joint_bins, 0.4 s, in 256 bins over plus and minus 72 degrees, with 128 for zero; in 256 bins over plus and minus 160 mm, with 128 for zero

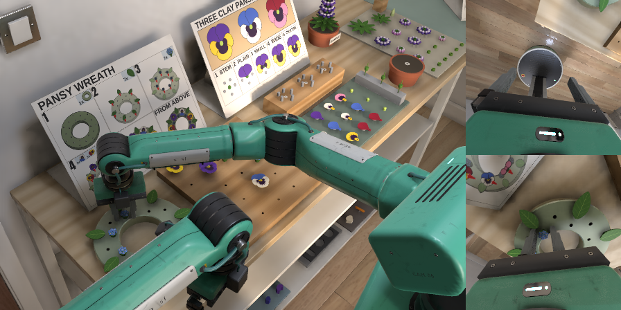R joints 72 20 -75 67 -109 91 -92, 718 -125 40, 0 0 -100, -68 -73 0, 28. L joints 93 21 -78 128 -80 99 -72, 359 22 232, -1 0 -100, 0 -100 0, 110. Torso joints 580. Base. Camera 144 382 1019, 34 -60 -72, -85 -53 4

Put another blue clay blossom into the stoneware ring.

130 130 131 131 128 133 129 66 128 128 128 128 128 128 128 255 128 128 128 128
